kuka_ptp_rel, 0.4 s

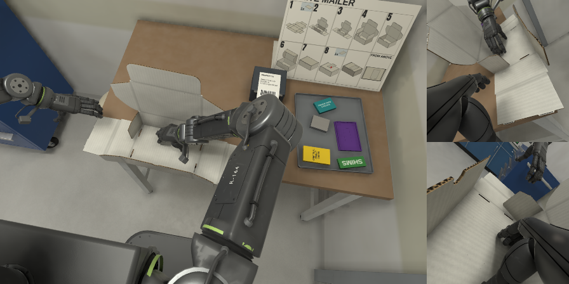R joints 90 17 -142 90 58 2 30, 465 -18 812, 2 3 -100, 25 97 3, 81, tips 13 -11 103, 17 86 105, 1 80 104, -11 87 102, -24 85 87. L joints 79 64 -110 91 124 -39 -70, 477 285 878, 0 1 -100, -31 95 1, 81, tips 13 31 89, 18 -110 90, 4 -110 91, -10 -111 87, -26 -106 69. Torso joints 782. Base. Camera 124 -215 1652, 41 6 -91, 17 -98 1

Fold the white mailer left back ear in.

R: GRIP(79.5)
L: PTP_REL {A1 5.20, A2 -0.99, A3 -8.66, A4 4.86, A5 -16.14, A6 11.35, A7 29.82}
